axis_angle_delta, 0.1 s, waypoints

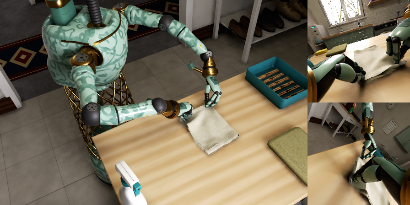R 452 -164 796, 10 11 -99, 65 74 15, 0, tips 11 37 105, 16 42 105, 5 38 53. L 524 -74 798, -19 -50 -84, -83 55 -14, 0, tips 13 -36 104, 20 -40 105, 5 -40 105. Camera 591 -831 1626, -25 63 -73, 95 31 -6

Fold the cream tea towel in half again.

right position: 0.0 0.0 0.0; rotation: -0.84 -0.21 -0.51 0.8; gripper: 0.1; thumb: 0.4 1.5 -0.5; index: 0.1 -1.5 -0.7; middle: 0.0 0.0 0.0
left position: 0.0 0.0 -0.1; gripper: 0.1; thumb: 0.1 -1.1 -0.4; index: -0.3 0.5 -0.2; middle: -0.1 0.5 -0.3
